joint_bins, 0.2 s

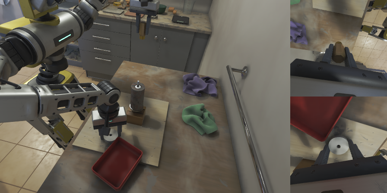R joints 111 48 -124 114 -84 68 118, 398 -205 28, 0 0 -100, -84 -54 0, 54. L joints 149 35 -124 99 -44 91 141, 386 171 298, 0 0 -100, -100 -2 0, 31. Torso joints 381. Base. Camera 594 -552 572, -17 73 -66, 95 29 8

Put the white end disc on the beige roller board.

128 128 128 129 127 128 129 196 128 128 128 128 128 128 128 51 128 128 128 128
